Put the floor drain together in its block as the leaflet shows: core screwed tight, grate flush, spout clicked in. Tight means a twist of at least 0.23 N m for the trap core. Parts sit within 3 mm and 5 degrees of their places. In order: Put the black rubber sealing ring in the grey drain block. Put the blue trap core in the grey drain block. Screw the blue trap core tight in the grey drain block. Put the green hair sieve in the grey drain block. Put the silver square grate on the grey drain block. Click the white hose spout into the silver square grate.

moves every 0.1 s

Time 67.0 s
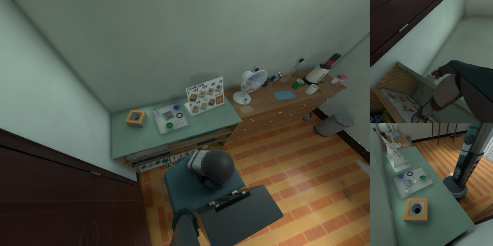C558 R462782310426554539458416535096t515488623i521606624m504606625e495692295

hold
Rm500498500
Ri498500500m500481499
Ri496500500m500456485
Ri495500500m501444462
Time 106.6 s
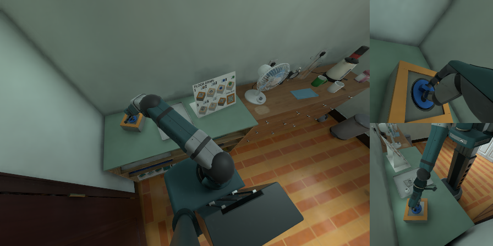C558 R387708393495600505425493566000t516536624i518556626m507545563e463598331

R500506500t505522491
R500506500
R500505500
R500506500
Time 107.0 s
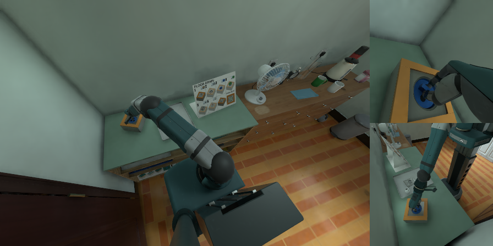C558 R387711393495600505425493566000t517536624i518556626m507545563e462601331

R500506500
R500506500
R500505500
R501505500
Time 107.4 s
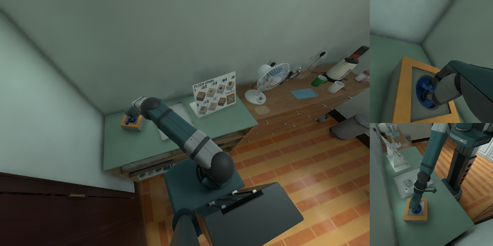C558 R387713393495600505425493566000t517536624i518556626m507545563e462603331

R501505500
R500505500i503475488
R500505500
R500500500
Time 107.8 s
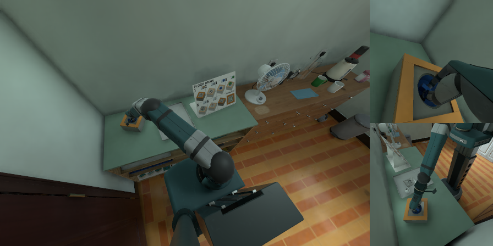C558 R387715393495600505425493566000t517536624i517556626m507545563e462605332

hold
hold
hold
hold
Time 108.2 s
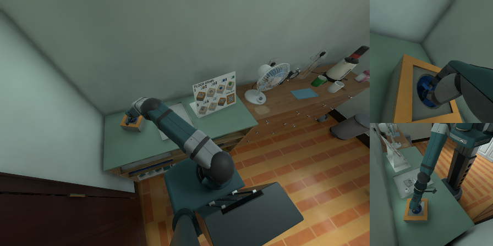C558 R387715393495600505425493566000t519536624i516556626m507545563e462604332

Rt501523491i505476489
hold
hold
R500501500
R499501500
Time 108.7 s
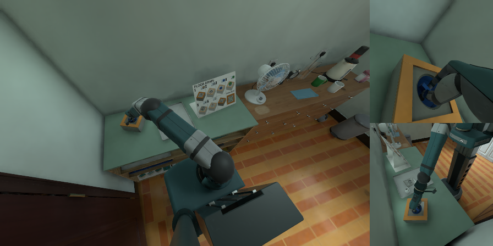C558 R387715393495600505425493566000t519536624i516556626m507545563e462604332

R498501500t500522491i505476489
R499501499
R500501498
R501500498
